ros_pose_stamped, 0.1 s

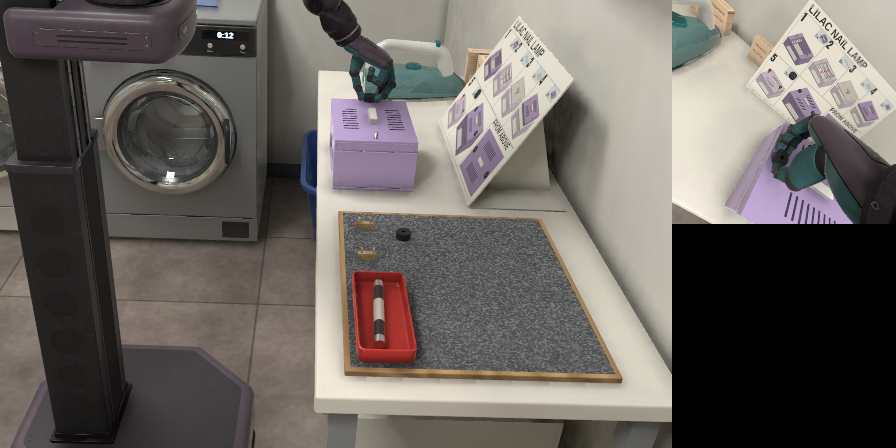R 491 253 125, 0 1 -100, 100 7 0, 17, tips 16 30 124, 24 62 125, 5 62 124, -10 43 56, -22 41 51. Base. Camera 369 -1260 685, 4 86 -50, 100 -1 5
pose: {position: {x: 0.4907, y: 0.2531, z: 0.1247}, orientation: {x: -0.680, y: -0.733, z: -0.001, w: 0.004}}
gripper: {position: 0.0171}
thumb: {thumb_x: 0.0157, thumb_y: 0.0296, thumb_z: 0.1238}
index: {index_x: 0.0237, index_y: 0.0618, index_z: 0.1251}
middle: {middle_x: 0.0054, middle_y: 0.0615, middle_z: 0.1244}
ring: {ring_x: -0.0098, ring_y: 0.0433, ring_z: 0.0557}
little: {little_x: -0.0217, little_y: 0.0414, little_z: 0.0507}
base: {forward: 0.0000, left: 0.0000, turn_left: 0.000}

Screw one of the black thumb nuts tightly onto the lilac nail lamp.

pose: {position: {x: 0.4913, y: 0.2543, z: 0.1249}, orientation: {x: -0.823, y: -0.568, z: -0.002, w: -0.002}}
gripper: {position: 0.0019}
thumb: {thumb_x: 0.0190, thumb_y: 0.0501, thumb_z: 0.1168}
index: {index_x: 0.0224, index_y: 0.0532, index_z: 0.1225}
middle: {middle_x: 0.0055, middle_y: 0.0526, middle_z: 0.1209}
ring: {ring_x: -0.0100, ring_y: 0.0435, ring_z: 0.0555}
little: {little_x: -0.0209, little_y: 0.0405, little_z: 0.0514}
base: {forward: 0.0000, left: -0.0001, turn_left: 0.000}
